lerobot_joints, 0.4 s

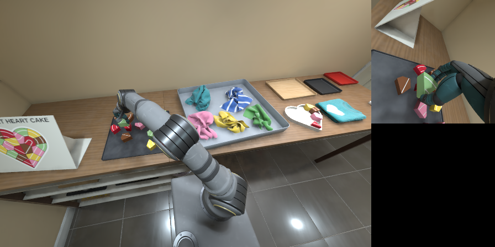R joints -56 36 -25 76 36 38 -34, 483 395 167, 0 -1 -100, 61 79 0, 39, tips 13 13 105, 18 65 106, 4 64 105. Torso joints 562. Base. Head -10 52. Camera 13 147 677, 61 -11 -79, -17 -98 0
{"j1.pos": -55.9, "j2.pos": 36.1, "j3.pos": -24.5, "j4.pos": 76.1, "j5.pos": 35.9, "j6.pos": 38.0, "j7.pos": -34.5, "grip.pos": 48, "thumb_x.pos": 12.8, "thumb_y.pos": 12.9, "thumb_z.pos": 104.6, "index_x.pos": 17.9, "index_y.pos": 65.0, "index_z.pos": 105.6, "middle_x.pos": 3.6, "middle_y.pos": 63.8, "middle_z.pos": 105.0, "t1.pos": 561.6, "forward.pos": 0.0, "left.pos": 0.0, "turn_left.pos": 0.0, "pan.pos": -10.0, "tilt.pos": 51.9}

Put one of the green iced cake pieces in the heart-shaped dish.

{"j1.pos": -55.9, "j2.pos": 36.1, "j3.pos": -24.5, "j4.pos": 76.1, "j5.pos": 35.9, "j6.pos": 38.0, "j7.pos": -34.4, "grip.pos": 30, "thumb_x.pos": 12.6, "thumb_y.pos": 17.8, "thumb_z.pos": 103.5, "index_x.pos": 17.8, "index_y.pos": 60.6, "index_z.pos": 104.9, "middle_x.pos": 3.6, "middle_y.pos": 61.9, "middle_z.pos": 104.6, "t1.pos": 561.6, "forward.pos": 6.2, "left.pos": -110.4, "turn_left.pos": -0.1, "pan.pos": -10.1, "tilt.pos": 51.9}
